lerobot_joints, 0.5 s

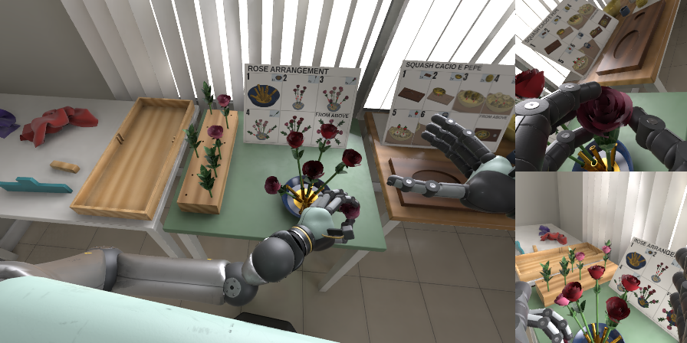R joints -9 38 33 132 -64 19 141, 461 -218 407, 54 84 -7, 84 -52 14, 126, tips 0 -75 145, 23 74 147, 0 74 147, -23 74 147. L joints 21 24 -83 123 37 -40 60, 432 -141 228, 71 -65 -27, -63 -42 -66, 44, tips 0 32 145, 23 -9 147, 0 -30 146, -23 -13 146. Torso joints 781. Base. Camera 125 12 739, 59 11 -80, 18 -98 0
{"right_j1.pos": -9.3, "right_j2.pos": 37.5, "right_j3.pos": 33.4, "right_j4.pos": 131.7, "right_j5.pos": -63.8, "right_j6.pos": 19.5, "right_j7.pos": 141.3, "right_grip.pos": 100, "right_thumb_x.pos": 0.0, "right_thumb_y.pos": -75.3, "right_thumb_z.pos": 145.1, "right_index_x.pos": 23.0, "right_index_y.pos": 73.6, "right_index_z.pos": 146.7, "right_middle_x.pos": 0.0, "right_middle_y.pos": 73.6, "right_middle_z.pos": 146.7, "right_ring_x.pos": -23.0, "right_ring_y.pos": 73.6, "right_ring_z.pos": 146.7, "left_j1.pos": 21.5, "left_j2.pos": 23.8, "left_j3.pos": -82.6, "left_j4.pos": 123.5, "left_j5.pos": 37.0, "left_j6.pos": -40.3, "left_j7.pos": 59.5, "left_grip.pos": 35, "left_thumb_x.pos": 0.0, "left_thumb_y.pos": 31.9, "left_thumb_z.pos": 144.9, "left_index_x.pos": 23.0, "left_index_y.pos": -9.2, "left_index_z.pos": 146.8, "left_middle_x.pos": 0.0, "left_middle_y.pos": -29.9, "left_middle_z.pos": 146.3, "left_ring_x.pos": -23.0, "left_ring_y.pos": -12.6, "left_ring_z.pos": 146.2, "t1.pos": 781.2, "forward.pos": 0.0, "left.pos": 0.0, "turn_left.pos": 0.0}

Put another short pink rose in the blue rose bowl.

{"right_j1.pos": -9.3, "right_j2.pos": 37.5, "right_j3.pos": 33.4, "right_j4.pos": 131.7, "right_j5.pos": -63.8, "right_j6.pos": 19.5, "right_j7.pos": 141.3, "right_grip.pos": 100, "right_thumb_x.pos": 0.0, "right_thumb_y.pos": -75.3, "right_thumb_z.pos": 145.1, "right_index_x.pos": 23.0, "right_index_y.pos": 73.6, "right_index_z.pos": 146.8, "right_middle_x.pos": 0.0, "right_middle_y.pos": 73.6, "right_middle_z.pos": 146.8, "right_ring_x.pos": -23.0, "right_ring_y.pos": 73.6, "right_ring_z.pos": 146.8, "left_j1.pos": 21.8, "left_j2.pos": 24.5, "left_j3.pos": -82.1, "left_j4.pos": 121.6, "left_j5.pos": 35.0, "left_j6.pos": -38.5, "left_j7.pos": 62.1, "left_grip.pos": 23, "left_thumb_x.pos": 0.0, "left_thumb_y.pos": 25.7, "left_thumb_z.pos": 143.8, "left_index_x.pos": 23.0, "left_index_y.pos": -7.3, "left_index_z.pos": 146.4, "left_middle_x.pos": 0.0, "left_middle_y.pos": -25.0, "left_middle_z.pos": 145.3, "left_ring_x.pos": -23.0, "left_ring_y.pos": -10.5, "left_ring_z.pos": 145.5, "t1.pos": 781.2, "forward.pos": 0.0, "left.pos": 0.0, "turn_left.pos": 0.0}
